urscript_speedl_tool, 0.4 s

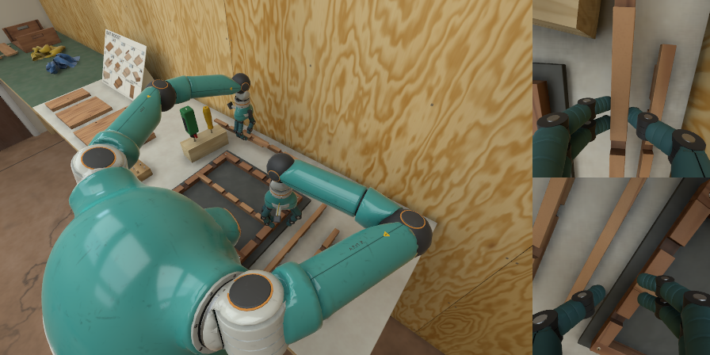R 21 706 474, 0 100 0, -99 0 11, 34, tips 0 -26 145, 12 25 147, -12 25 147. L -111 728 939, 0 100 0, 64 0 76, 12, tips 0 13 145, 12 -16 147, -12 -16 146. Base. Camera 794, -2 73 68, 100 3 0

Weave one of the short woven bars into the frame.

speedl(in_tool([0.082, -0.136, 0.004, 0.01, 0.00, 0.72]), a=5) # right
rq_move(186) # right
set_thumb([0.000, 0.000, 0.000]) # right
set_index([0.000, 0.000, 0.000]) # right
set_middle([0.000, 0.000, 0.000]) # right
speedl(in_tool([0.000, 0.001, -0.001, 0.00, 0.00, 0.00]), a=5) # left
rq_move(254) # left
set_thumb([0.000, 0.000, 0.000]) # left
set_index([0.000, 0.000, 0.000]) # left
set_middle([0.000, 0.000, 0.000]) # left
set_base([0.000, 0.000, 0.000])
